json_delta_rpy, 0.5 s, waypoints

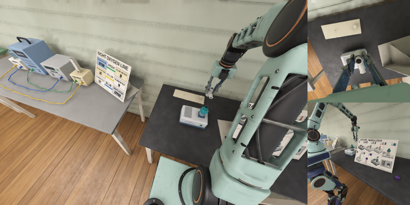R 546 -23 229, 0 0 -100, 7 -100 0, 28. Base. Camera -9 159 708, 58 20 -79, 32 -95 0

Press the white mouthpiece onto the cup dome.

{"arm": {"position": {"x": -76.5, "y": 1.5, "z": 14.0}, "rotation": {"roll": -0.2, "pitch": 0.5, "yaw": -1.2}, "grip": 0.00}, "base": {"forward": 0.4, "left": -0.2, "turn_left": 0.0}}
